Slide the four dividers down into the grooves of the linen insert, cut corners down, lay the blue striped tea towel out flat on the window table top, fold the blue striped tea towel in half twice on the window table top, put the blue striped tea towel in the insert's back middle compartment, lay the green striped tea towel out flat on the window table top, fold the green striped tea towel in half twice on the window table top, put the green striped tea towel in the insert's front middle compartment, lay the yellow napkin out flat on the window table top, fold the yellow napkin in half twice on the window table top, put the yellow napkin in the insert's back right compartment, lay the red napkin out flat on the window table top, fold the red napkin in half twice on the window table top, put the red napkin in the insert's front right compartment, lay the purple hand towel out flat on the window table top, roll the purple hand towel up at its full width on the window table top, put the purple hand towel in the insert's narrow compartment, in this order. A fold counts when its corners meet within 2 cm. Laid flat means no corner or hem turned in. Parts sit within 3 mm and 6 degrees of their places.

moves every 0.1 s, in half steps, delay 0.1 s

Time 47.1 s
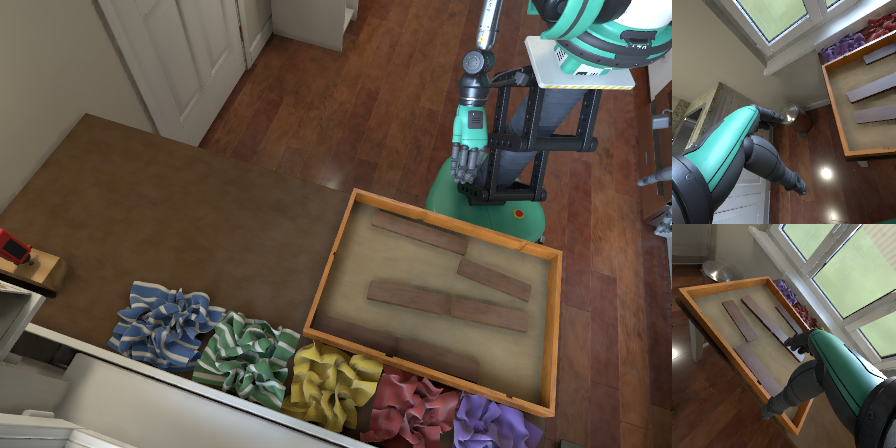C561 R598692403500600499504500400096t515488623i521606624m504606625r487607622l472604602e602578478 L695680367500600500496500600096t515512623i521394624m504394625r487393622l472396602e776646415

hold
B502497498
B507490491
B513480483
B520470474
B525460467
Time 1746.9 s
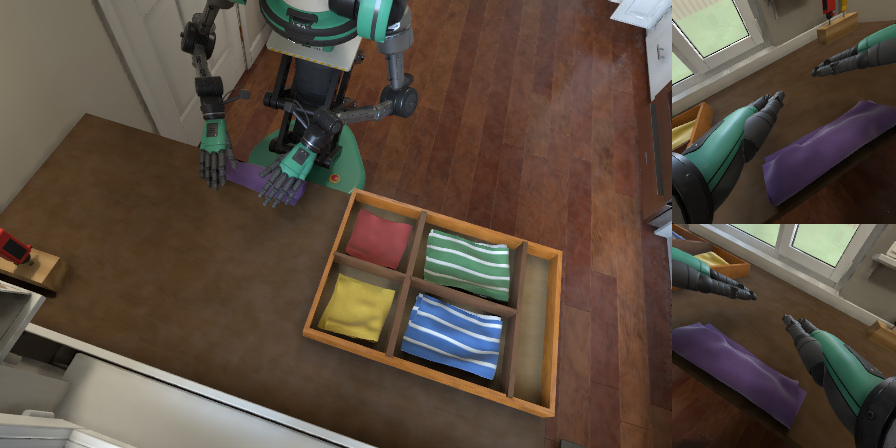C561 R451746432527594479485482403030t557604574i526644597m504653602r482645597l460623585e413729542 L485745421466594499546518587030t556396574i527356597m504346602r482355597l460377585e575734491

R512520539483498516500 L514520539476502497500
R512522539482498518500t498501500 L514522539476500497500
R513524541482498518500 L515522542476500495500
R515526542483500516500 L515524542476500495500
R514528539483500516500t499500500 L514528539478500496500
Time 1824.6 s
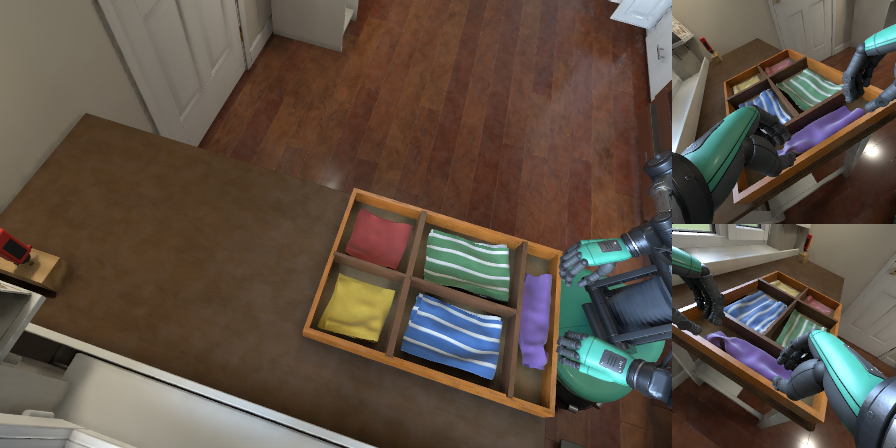C561 R670726338487594469402492516018t515530624i521564625m504563625r487564621l472566609e750711414 L658725300508594532589508454018t515470624i521436625m504436626r487436622l472434609e755695256

R509494496501500498500e501498498 L509494498
R504498499
hold
hold
R500500500
hold
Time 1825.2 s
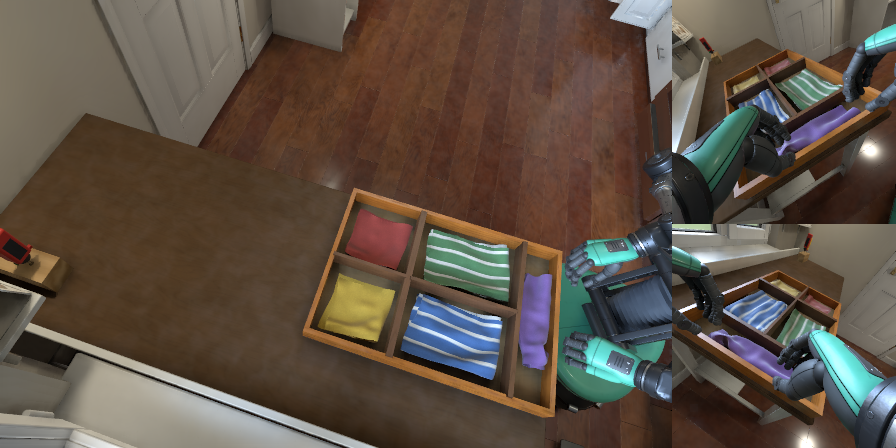C561 R672725338488594469402493516018t515530624i521564625m504563625r487564621l472566609e750711414 L660724300508594532588508454018t515470624i521436625m504436626r487436622l472434609e757695254

hold
R493504496t500505500i500496500m500495500r500496500l500495500 L494504500t500496500i500505500m500506499r500506500l500505500
R484512489500502500500 L484510498498498499500
R471518484502502499500t500505500i500496500m500495500r500496500l500495500e472492488 L474518497t500496500i500505500l500504500
R464522479502502499500t500501500i500501500m500499500r500497500e456484494 L468524497498498501500t500501500i500501500m500499500l500502500
R460522478502502499500t501506498i500497499m500498499e449480496 L465526498496498501500t500495499i500503499m500501500
R460524478502504499500t500501500i500498500m500499500e452478493 L466526496496496501500t500499500i500501500
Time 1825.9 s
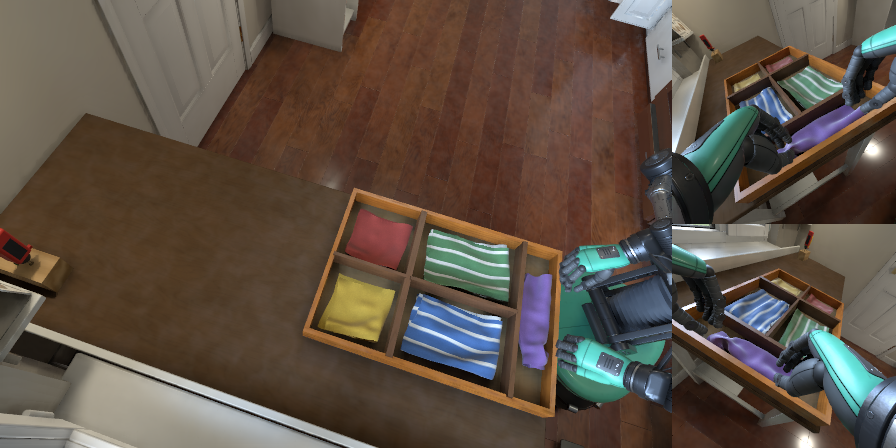C561 R666729334489595471402493517009t515535624i521560625m504558625r487558621l472560609e742708412 L654728300508595531589507455010t515466624i521442625m504441625r487442622l472440609e752695257

R461522476t500502499i500499500m500499500e453476489 L468524497t500497499i500502499m499500500
R462522479500502500500t500507498i500498499m500498499e458476488 L468526497498498501500t501491497i500506498m500502499
R465530484500502500500t500499500i500499500m500501500e470484487 L470530496498498501500t500501500i500499500m500499500
R469534491500502500500t500500501m500499500 L474536495498498499500t500496499i500501500m500501500
R479532494t500503499i500498500m500499500 L483532495t501491497i499504499m500503499
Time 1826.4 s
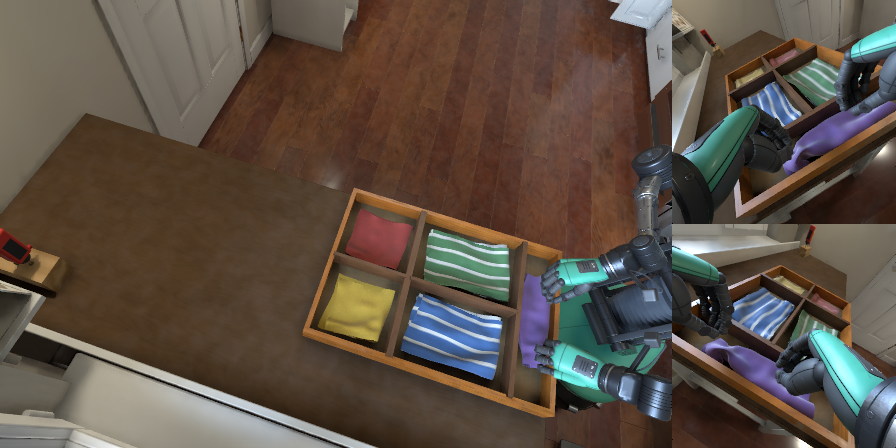C561 R657735329489595472402494519000t515541623i521557624m504556624r487558621l472560609e734703409 L646735299507595529590506456000t516460622i521446624m504443624r487442622l472440609e747694262

R488520499t501509497i499496499m500497499 L490522499t501487495i499507497
R496510501t500496501i500501501m500501501 L496512499t501491497i500505498m500503499
Ri500502501m500502501 Lt500507503i500498501m500498502
R500500500 Lt500502501i500501500m500498501
Lt499507503i500497501m500498501
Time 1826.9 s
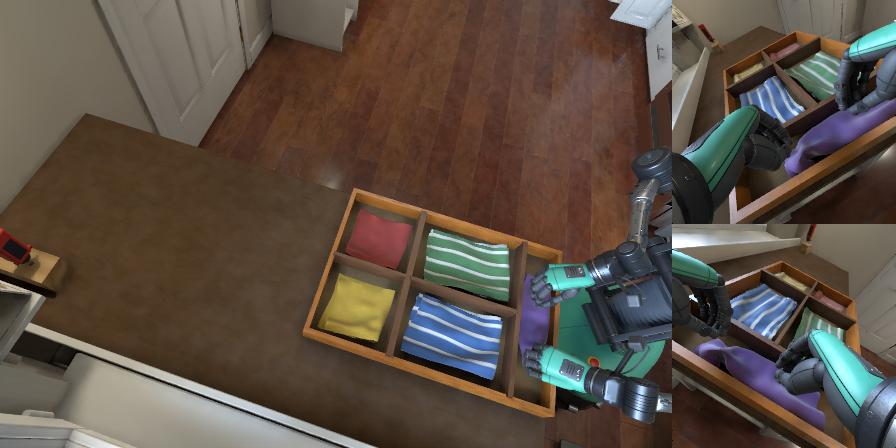C561 R654741329489595472402494520003t515539624i521557625m504556625r487558621l472560609e733703408 L644740298508595529590506457000t516456622i521445624m504445624r487442622l472440609e744694264

hold
R500502500 L500500500
R499504502 L500502500
R499506502 L501506502
R501506502 L501506502
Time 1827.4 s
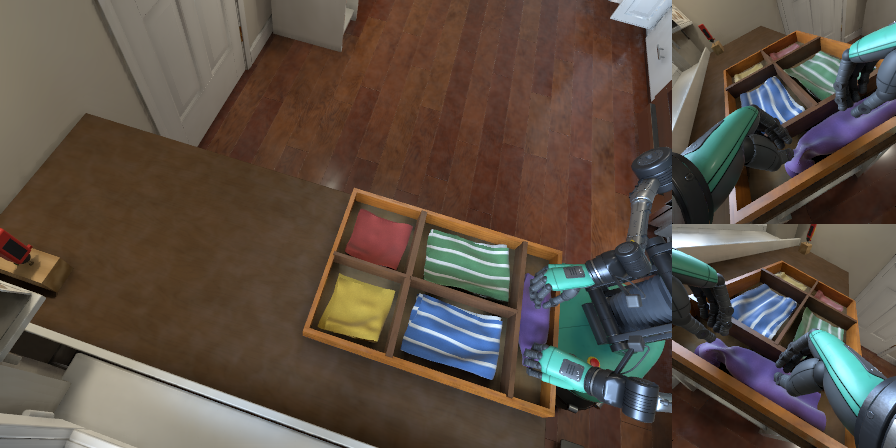C561 R654741328489595472402494520006t515537624i521557625m504557625r487558621l472560609e733703408 L644741298507595529590506457005t514463625i521442625m504443625r487442622l472440609e744694264

R502508501 L501508502
R500510500 L500508500
R500512500 L500508500
R500510500 L500508500
R500508500 L502508501
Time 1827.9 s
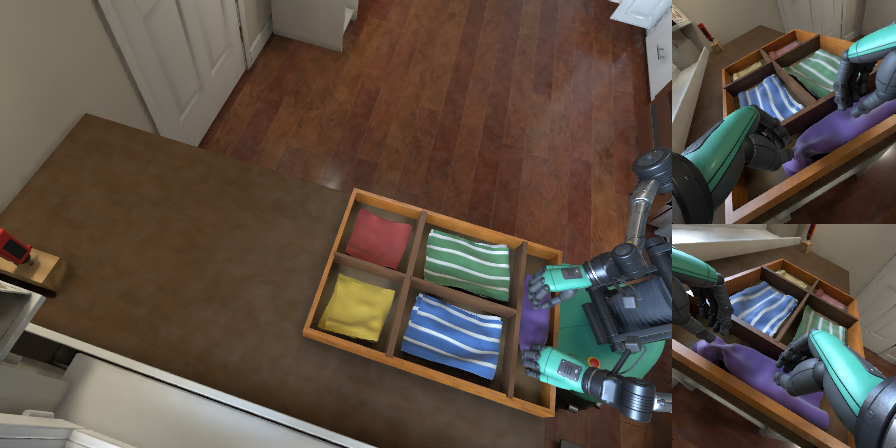C561 R654744329489595472402494520006t515537624i521557625m504557625r487558621l472560609e734704408 L644743298507595529590506457005t514463625i521442625m504443625r487442622l472440609e744694265

R500508500 L502508501
R500510500 L500508500
R500512500 L500508500
R500512500501500498500 L500508500
R500510500 L500510500
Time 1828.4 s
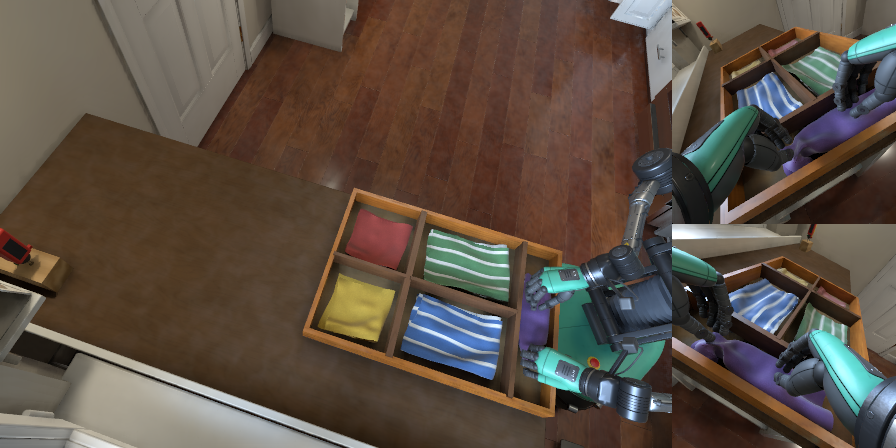C561 R653746329489595472402494520006t515537624i521557625m504557625r487558621l472560609e734704407 L644745298507595529590506457005t514463625i521442625m504443625r487442622l472440609e744695265

R500510500 L500510500
R500510500 L502508501
R500508500 L502506501
R500506500 L500506500
L499504502
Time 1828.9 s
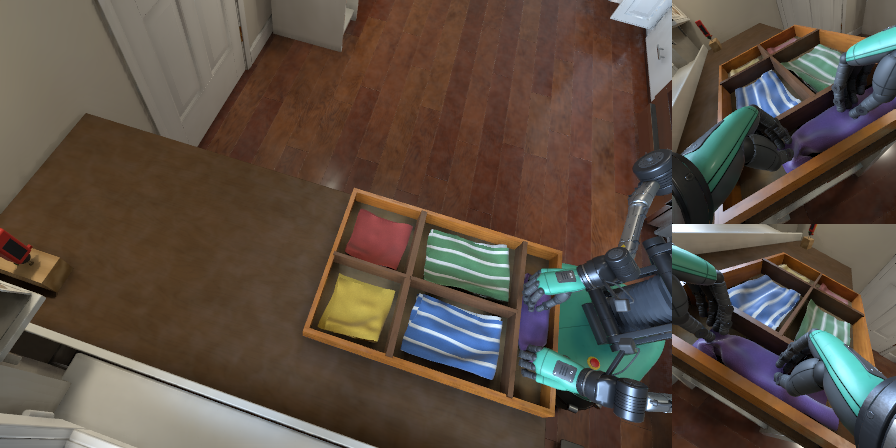C561 R653749329489596473402495520006t515537624i521557625m504557625r487558621l472560609e735704407 L644747298507595529590506457005t514463625i521442625m504443625r487442622l472440609e744695266

R500504500 L501502502
hold
hold
Rm500501500r501501501
hold
hold
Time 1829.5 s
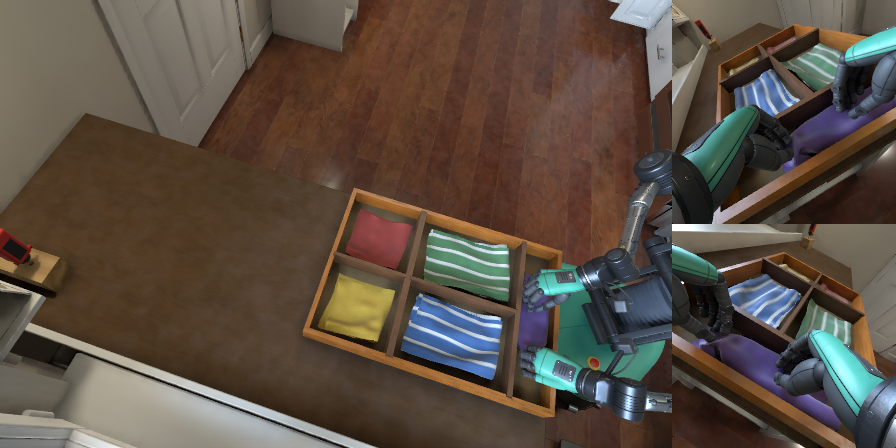C561 R653750329489596473402494520006t515536624i521557625m504557625r488558622l472560609e735704406 L644748299507595529590506457005t514463625i521442625m504443625r487442622l472440609e744695266

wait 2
R500502500r499499500 L500502500
hold
L499502502
Rr500500499 L499502502
L499504502
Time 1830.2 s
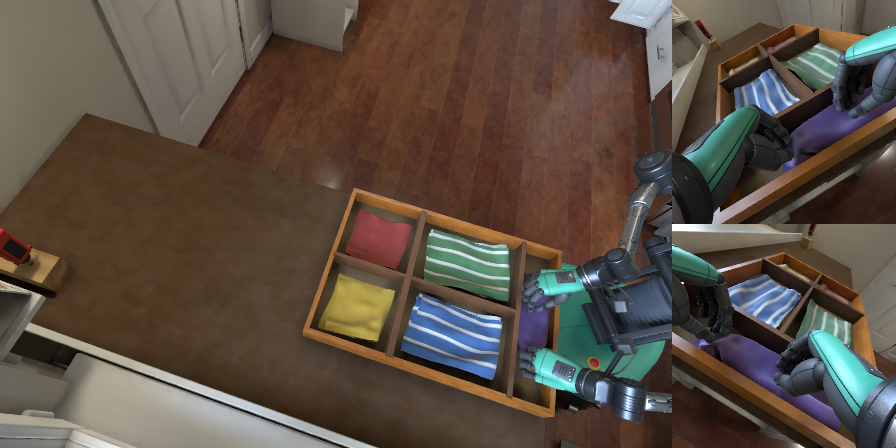C561 R654750329489596473402494520006t515536624i521557625m504558625r487557622l472560609e735704406 L644748299507595529590506457005t514463625i521442625m504443625r487442622l472440609e744695266

hold
L500502500
L500502500
hold
hold
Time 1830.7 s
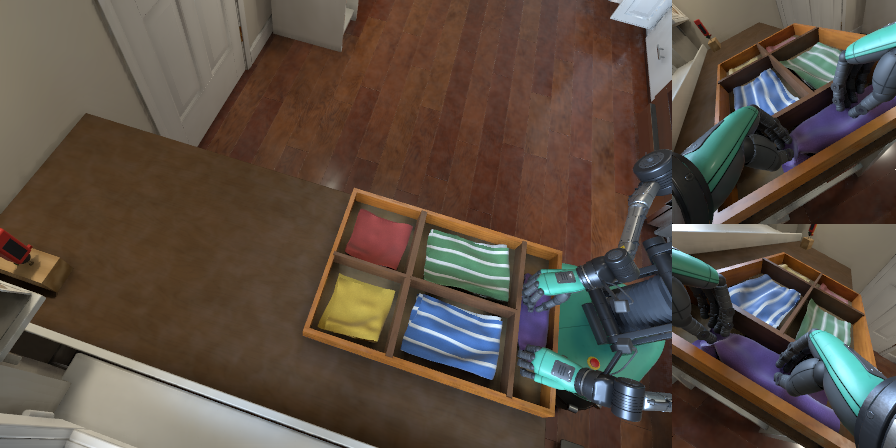C561 R654750329489596473402494520006t515536624i521557625m504558625r487558621l472560609e735704406 L644749299507595529590506457005t514463625i521442625m504443625r487442622l472440609e744695267

hold
L498500499
hold
L497500497
L495500495
Rm500500499 L496498493
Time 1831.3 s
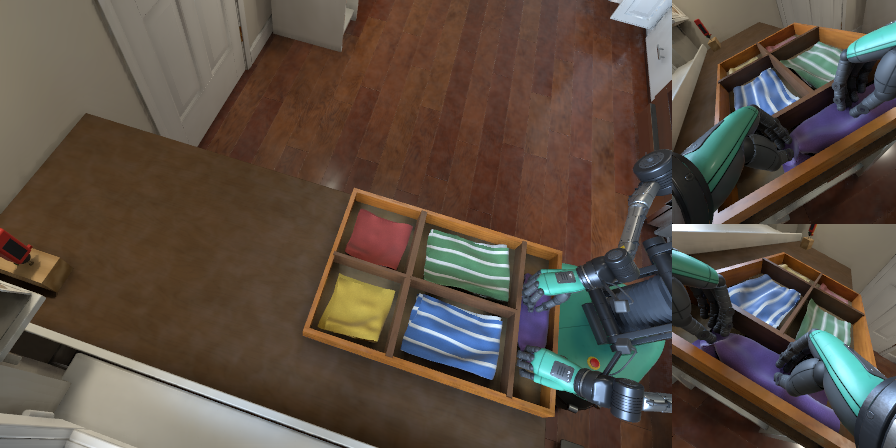C561 R654750329489596473402494520006t515536624i521557625m504558625r487558621l472560609e735704406 L644749298507595529590506457005t514463625i521442625m504443625r487442622l472440609e744695267

L498498493
L498500491
Rm500500501 L498500493
L496500493
Rm500500501
